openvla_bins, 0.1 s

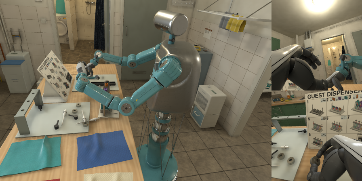R -379 -85 1292, 12 96 -25, -99 13 2, 10, tips 18 29 107, 18 64 108, 6 45 63. L -331 -144 1129, 3 -6 100, 49 87 4, 40, tips 15 -19 124, 24 -75 125, 7 -74 125. Base. Camera 740, 8 -87 -49

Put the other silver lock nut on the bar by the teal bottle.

130 125 124 116 134 125 0 128 128 128 128 128 128 128 128 128 128 128 128 128 128 128 108 128 128 128 128 128 128 128 128 128 128 128 128
